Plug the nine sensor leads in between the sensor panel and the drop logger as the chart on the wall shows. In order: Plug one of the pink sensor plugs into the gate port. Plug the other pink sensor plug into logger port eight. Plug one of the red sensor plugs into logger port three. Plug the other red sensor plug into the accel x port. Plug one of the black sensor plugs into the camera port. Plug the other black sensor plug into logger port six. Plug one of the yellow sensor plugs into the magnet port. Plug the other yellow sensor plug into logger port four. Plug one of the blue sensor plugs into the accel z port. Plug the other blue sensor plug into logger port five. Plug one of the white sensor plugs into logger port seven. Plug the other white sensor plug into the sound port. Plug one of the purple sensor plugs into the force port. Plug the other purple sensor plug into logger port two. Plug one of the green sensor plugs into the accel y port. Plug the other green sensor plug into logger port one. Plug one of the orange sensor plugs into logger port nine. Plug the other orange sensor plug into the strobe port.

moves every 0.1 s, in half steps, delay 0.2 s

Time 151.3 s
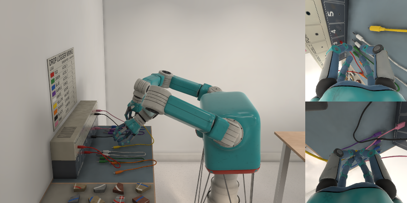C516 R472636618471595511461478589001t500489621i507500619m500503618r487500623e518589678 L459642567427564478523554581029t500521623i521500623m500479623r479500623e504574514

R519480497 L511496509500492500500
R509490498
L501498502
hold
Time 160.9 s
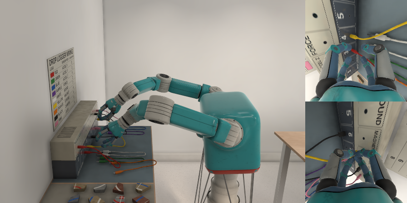C516 R432625595427568498450448570000t500489621i507500619m500503617r487500623e514592654 L444639555425566501547553571036t500524623i524500623m500475623r476500623e508577492

Rt500513492i486500491m500490492r523500485 L512494495
hold
Rm500490493
hold
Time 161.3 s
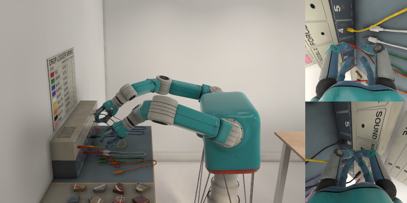C516 R431626592427568498450448570000t500489621i507500618m500503617r487500623e514592651 L447638553425566500547553571035t500524623i524500623m500475623r476500623e509576489

hold
R500496497500494503500
R496496495500488506500
R493496498500490506500
R492498496500494503500
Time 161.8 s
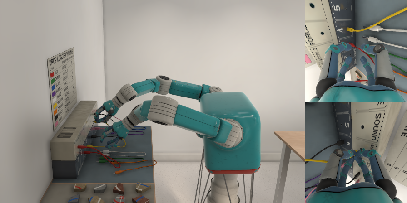C516 R431625592426567496449447568000t500489621i507500619m500503617r487500623e514592651 L447638553425566500547553571035t500524623i524500623m500475623r476500623e509576489

R490496498
R492496499500498500500
R494496500
R497496500t500515491i484500490m500488491r525500483
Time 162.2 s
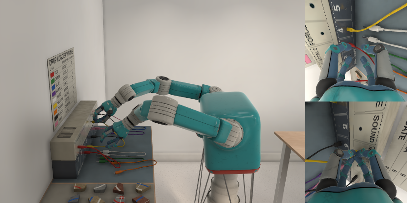C516 R428625591425566493447447566000t500489621i507500619m500503617r487500623e514593652 L447638553425566500547553571035t500524623i524500623m500475623r476500623e509576489

Rt500518488i480500485m500484487r530500478
Rt500521485i476500481m500480482r533500473
Rt500523482i473500476m500477478r537500468
Rt500526479i470500472m500474474r539500463
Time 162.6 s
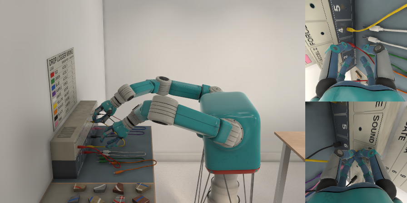C516 R428626591425566493447447566000t500490621i507500618m500502617r487500623e514593651 L447638553425566500547553571035t500524623i524500623m500475623r476500623e509576489

Rt500528475i468500467m500472469r541500457
Ri468500468
R497494500500502497500
R496494501501502492500i468500469
R493496501
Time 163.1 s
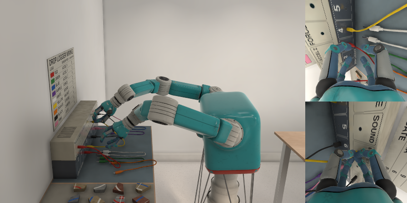C516 R428626591425566493447447566000t500490621i507500617m500501617r487500623e514593651 L447638553425566500547553571035t500524623i524500623m500475623r476500623e509576489

R488496502
R483496504500500500500
R480496504
R480496504
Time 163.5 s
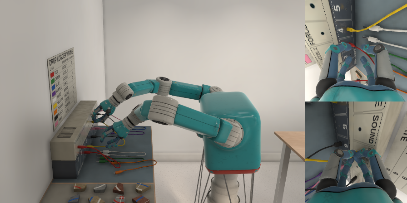C516 R427625591428569493444449566000t500490621i507500617m500501617r487500623e514594647 L447638553425566500547553571035t500524623i524500623m500475623r476500623e509576489

hold
hold
hold
R496498501t500525480i471500474m500476475r539500463 L511484509e505484506
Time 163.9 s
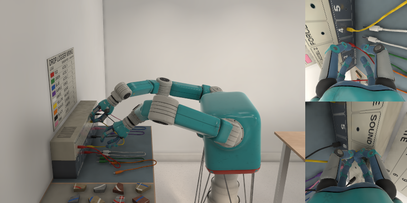C516 R426625591429570493444450566000t500490621i507500617m500501617r486500623e514594646 L447638553425566500547553571035t500524623i524500623m500475623r476500623e509576489

R503498500t500512491i485500490m500491491r524500482 L524466519
Rt500494500i507500503m500512504r501500497 L535450526
R504498499t500488502i516500505m500521506r491500500 L539446524
Rt500486503i515500505r490500501 L528460518
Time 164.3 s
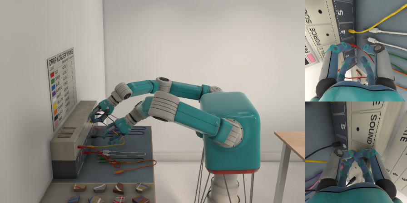C516 R426625591428569493445449566000t500490621i507500618m500502617r486500622e514594647 L450633556425567500547553571035t500524623i524500623m500475623r476500623e510573491

R504496499t500487503m500514504r490500501 L512480508
R510486502t500495501m500509502r494500501 L504494502
R518474503t500501500i505500502m500509503r499500501
R528470502
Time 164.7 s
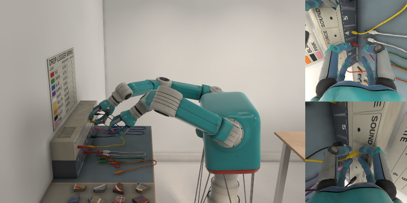C516 R427625591428569493445449566031t500475623i521500623m500519622r476500623e514593648 L455627559425566500547553571035t500524623i524500623m500475623r476500623e512569492

R537474503i501500500m500501501r502500500 L503496500
R536480509m500499500
R532488513i499500500
R524492513
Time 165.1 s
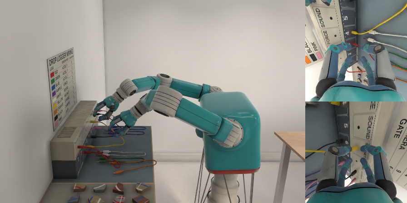C516 R433620592428569493445449566033t500477623i523500623m500524624r477500623e515590652 L455627559425566500547553571035t500524623i524500623m500475623r476500623e512569492

R518496511
R511498507
hold
R502496499
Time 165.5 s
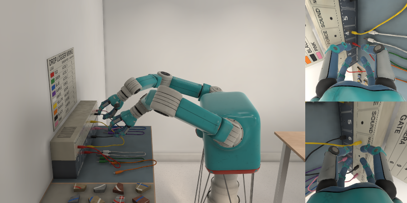C516 R438619595428569493445449566032t500478623i522500623m500523624r477500623e515588659 L455627559425566500547553571035t500524623i524500623m500475623r476500623e512569492

hold
B500500499
B499500491
B497500476
R504496502 L504496502 B495500460
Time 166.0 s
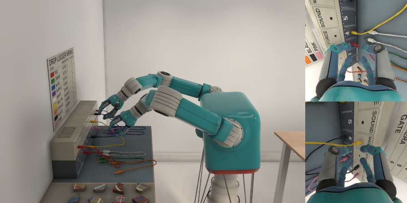C516 R437619595428569494445449566032t500478623i522500623m500523624r477500623e516587659 L455627560425566501547553571035t500524623i524500623m500475623r476500623e511569493

B494498447
R501498502 L500498503 B493497438
R500500503 B492495433
B493493433
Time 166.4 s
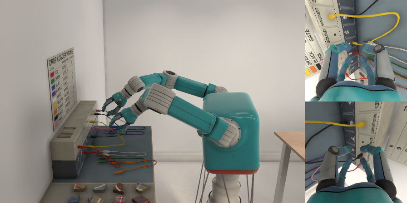C516 R442619613428569503454449572032t500478623i522500623m500523624r477500623e530587668 L455627576426566510556553564035t500524623i524500623m500475623r476500623e501569504

R501496502 B494490436
B494488446
L502496499 B496486458
R503494495 B500484471
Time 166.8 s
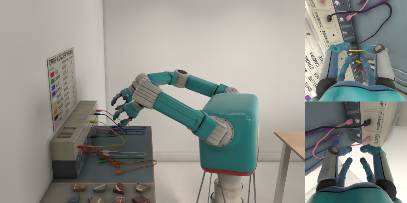C516 R452619637429569515466449579032t500478623i522500623m500523624r477500623e546588676 L458627598429567522566553554035t500524623i524500623m500475623r476500623e492569518

hold
R497500500 L499500498
hold
R505494496
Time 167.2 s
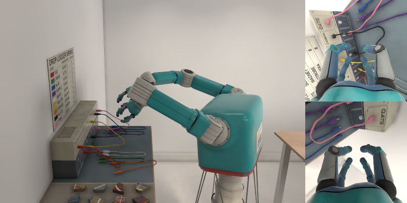C516 R456619645431569519471449581032t500478623i522500623m500523624r477500623e551588677 L460627606430567527569553549035t500524623i524500623m500475623r476500623e489569523

hold
hold
hold
L502496499
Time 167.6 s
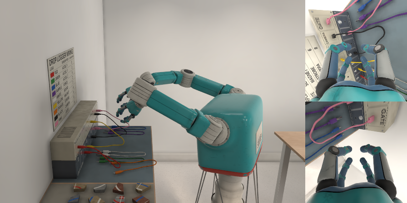C516 R456619645430569519472449581032t500478623i522500623m500523624r477500623e551587677 L460627606430566527569553550035t500524623i524500623m500475623r476500623e489569523

hold
L503498500 B500500500
R512496521 L511504517499496493500
R528494552500502503500 L526510540497490484500t500498500i498500500m500501500r502500500
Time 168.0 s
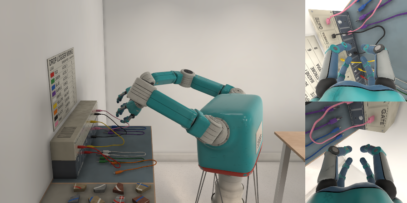C516 R456619644430569519472449581032t500478623i522500623m500523624r477500623e551587677 L460627605430566527569553550035t500524623i524500623m500475623r476500623e489569523

R533498577501502504500 L528520560496484477500t500490500i490500500m500510500r510500500
R536500585 L530528566495482473500t500488500i488500500m500512500r512500500
R539496583501500502500 L535530562495482473500t500488500i487500500m500512500r512500500
R540494581501502504500 L535534560495484473500t500495500i494500500m500506500r506500500
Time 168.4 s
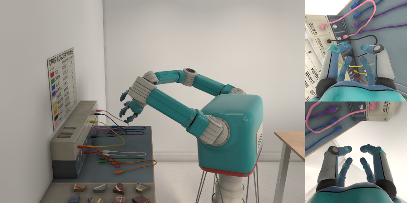C516 R461619657429568520473448581032t500478623i522500623m500523624r477500623e559587691 L465631615438576519571544555027t500519623i520500624m500479623r480500624e490570538

R539498583 L529538559496484474500t500496500i495500500m500506500r505500500
R537498581501502502500 L528540558496482474500t500495498i493500497m500507497r507500497
R538496585501502502500 L531534561496482474500t500499500i498500500m500502500r502500500
R542496590501500504500 L533528564496482474500i499500500m500501500r501500500
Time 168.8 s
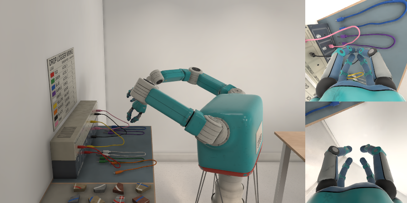C516 R470619675428566521475447581032t500478623i522500623m500523624r477500623e571588704 L472640629453588509571532563009t500510623i511500624m500488624r489500624e491578556

R535498572 L532524562496484474500t500501501
R521496543501502502500 L528524555496486474500
R507494515 L517532533497492479500
L505544512500498484500
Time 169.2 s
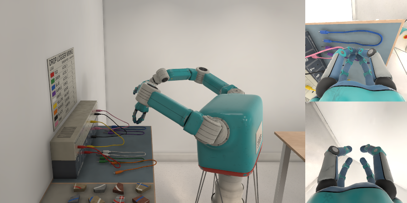C516 R477619693427564522477446581032t500478623i522500623m500523624r477500623e582590712 L479647642471596500567520571006t500510623i509500623m500490623r490500623e498587572

R502498499 L507540502503500485500
L514526498503500485500
L536512499501500483500
L564506501500500479500t500501500
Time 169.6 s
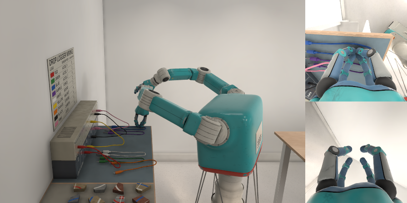C516 R477619694427564523477446581032t500478623i522500623m500523624r477500623e582590713 L481655645484599499568512573006t500510624i509500623m500490623r491500623e497594574

L578508499500500479500
L578512499500500479500t500503501
L578516499500500479500e498510501
L578522499499500477500r497500502e500514503
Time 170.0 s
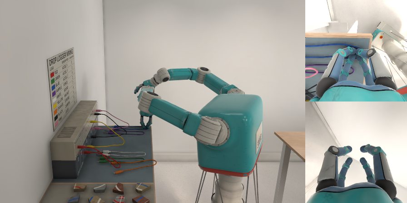C516 R478619694427564523477446581032t500478623i522500623m500523624r477500623e582590712 L495656646500600501568500573004t500507622i509500623m500490623r493500622e496595573

L578522499499502477500
L574504500500502479500t500500501
L551472498501500486500t500499500
L516442500t500501500i502500500m500499500r499500500
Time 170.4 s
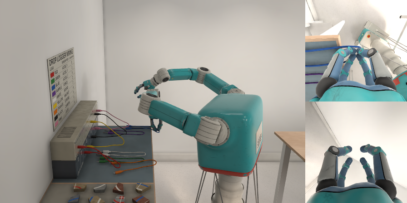C516 R477619694427564523477446581032t500478623i522500623m500523624r477500623e582590712 L511660646516599500568488573006t500510623i509500623m500491623r490500624e496598574

L490438498500500500500t500509500i510500500m500490500r490500500
L482454497500500506500t500512500i512500500m500488500r489500500
L472470492497498515500
L464484486498498525500m500494500r494500500
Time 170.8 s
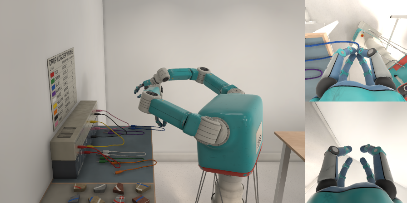C516 R477619694427564523477446581032t500478623i522500623m500523624r477500623e582590712 L515651646520598501567485573009t500512624i511500623m500489623r489500624e497594573

L460492481497498534500
L460494481497496537500
L460492481497496537500
L460490481497496537500
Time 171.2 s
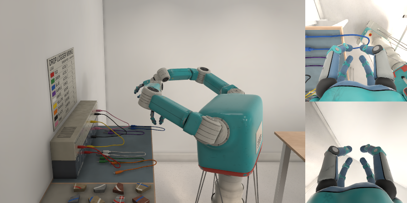C516 R477619693427564523477446581032t500478623i522500623m500523624r477500623e582590712 L507647643503600499568499574029t500522624i521500623m500479623r479500623e497588572

L460490481497496534500
L462488483497498534500
L462488483497498534500
L462488483497498534500
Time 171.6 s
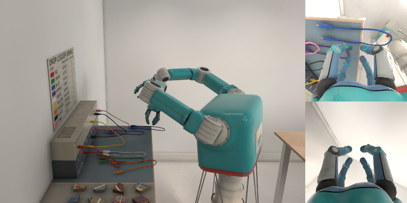C516 R477619694427564523477446581032t500478623i522500623m500523624r477500623e582590712 L496646638473596497562520576030t500522624i521500623m500479623r479500623e499581570

L459490482497496534500
L458492481496496535500
L458492481497498537500
L456492482497498537500
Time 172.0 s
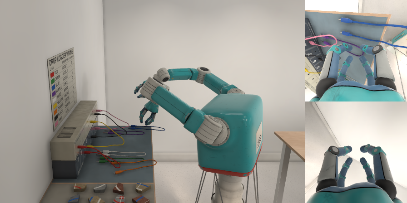C516 R477619693427564523477446581032t500478623i522500623m500523624r477500623e582590712 L487644635452588494554535576030t500522624i521500623m500479623r479500624e500577570

L459492482497496534500
L466494484497496531500
L477494488498498520500
L490496495499500508500
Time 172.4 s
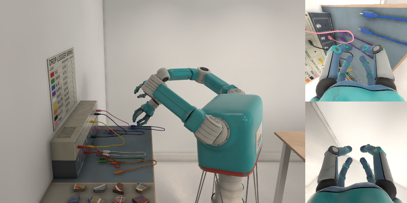C516 R477619694427564523477446581032t500478623i522500623m500523624r477500623e582590712 L476642631428569491539551576030t500522624i521500623m500479623r479500624e503575571

hold
hold
L501506517500506500500t500501500i501500500m500499500r499500500
L499516535500512500500t500502500i503500500m500497500r498500500
